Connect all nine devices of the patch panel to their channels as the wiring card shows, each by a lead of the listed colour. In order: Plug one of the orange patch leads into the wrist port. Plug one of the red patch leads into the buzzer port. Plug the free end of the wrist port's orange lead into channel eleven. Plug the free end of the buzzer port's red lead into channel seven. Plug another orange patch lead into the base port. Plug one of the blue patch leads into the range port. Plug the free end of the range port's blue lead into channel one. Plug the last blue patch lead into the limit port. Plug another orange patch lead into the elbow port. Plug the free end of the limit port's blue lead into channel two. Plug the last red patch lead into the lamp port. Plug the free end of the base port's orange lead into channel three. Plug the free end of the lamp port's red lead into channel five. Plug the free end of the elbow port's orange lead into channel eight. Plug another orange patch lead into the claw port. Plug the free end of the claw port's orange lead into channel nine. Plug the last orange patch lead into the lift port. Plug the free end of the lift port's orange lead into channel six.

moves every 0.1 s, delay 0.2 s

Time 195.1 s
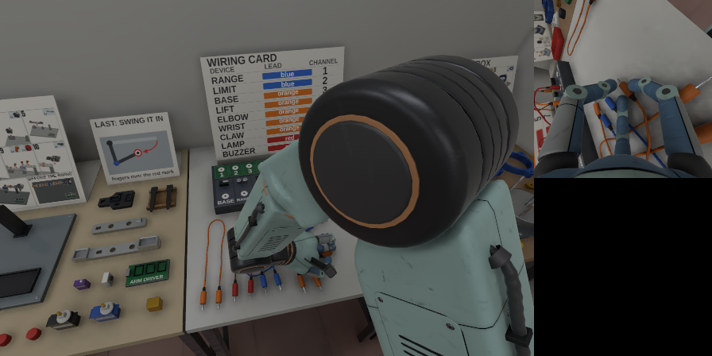C546 R536647328570564531441577475020t500481646i516507646m484507646e521528284

Ri502505502m499505501
Ri502506502
Rm499506501
Ri490497499m510497500
Ri483493491m516494492
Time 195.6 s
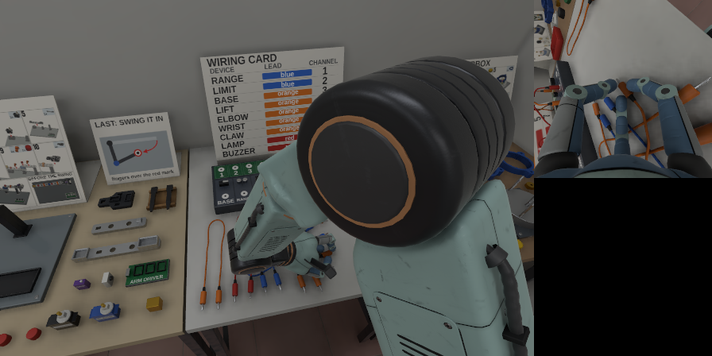C546 R536647328570564531441577475019t500481646i515506645m484506646e521528284

Ri484494491
Ri488497492m512498493
Ri489500495m511501495
Rm511501496
hold
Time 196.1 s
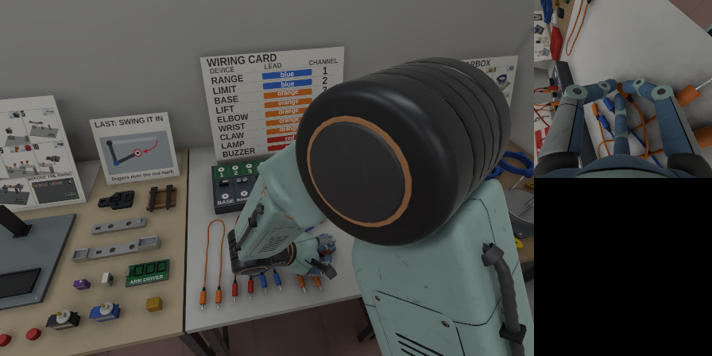C546 R536648328570564531441577475012t500481646i511501643m487502644e521529284

hold
hold
hold
R499494501500500501500
R497489501501501502500
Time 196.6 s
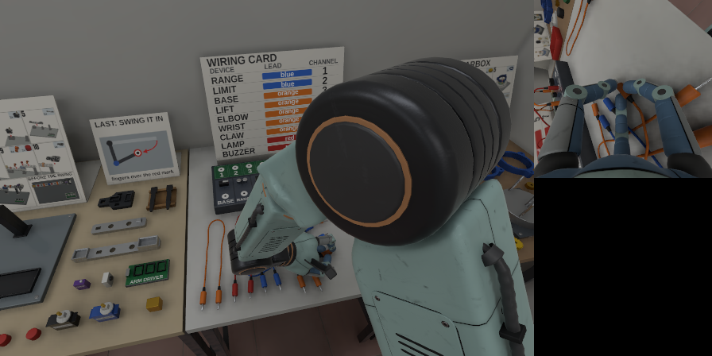C546 R536648328570564531441577475013t500481646i511503644m487504645e521529284

R494486503505503505500
R489485507509504508500
R483488510514506513500
R479492512517508516500
R477493513517509518500
